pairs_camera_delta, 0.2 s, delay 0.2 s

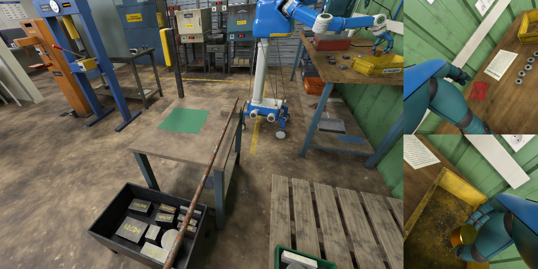R 1267 -589 1202, 9 79 61, 94 13 -30, 37, tips 15 20 124, 21 72 125, 4 72 126. L 1362 -1113 1473, 9 79 61, -79 -32 53, 96, tips 15 12 123, 21 -106 124, 4 -106 125. Base. Camera 1364, -8 -79 -61

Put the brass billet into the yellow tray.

R: position x=+4 y=+29 z=+21 rotation rx=-0.4 ry=-0.5 rz=-0.3 grip=-15 thumb thumb_x=+0 thumb_y=+10 thumb_z=-2 index index_x=+0 index_y=-6 index_z=-1 middle middle_x=+0 middle_y=-3 middle_z=-1 | L: position x=+31 y=-4 z=+66 rotation rx=+0.8 ry=+6.8 rz=+5.4 | base forward=+0 left=+0 turn_left=+0.0
